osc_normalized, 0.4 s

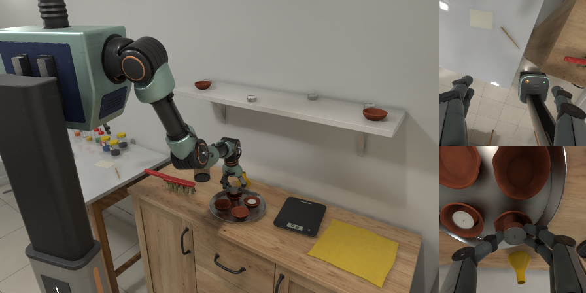R 510 -344 56, 20 -2 -98, 12 99 0, 31, tips 0 -23 146, 12 26 146, -12 26 147. L 482 335 273, 0 0 -100, 0 -100 0, 126, tips 0 75 145, 12 -74 147, -12 -74 147. Base. Camera -648 -700 834, 85 31 -43, 33 -94 -2

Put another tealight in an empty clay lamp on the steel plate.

[-0.004, -0.007, -0.051, 0.000, 0.000, 0.000, 0.75, 0.000, 0.000, 0.000, 0.000, 0.000, 0.000, 0.000, 0.000, 0.000, 0.000, 0.000, 0.000, 0.000, 0.000, 0.000, -1.00, 0.000, 0.000, 0.000, 0.000, 0.000, 0.000, 0.000, 0.000, 0.000, 0.000, 0.000, 0.000]
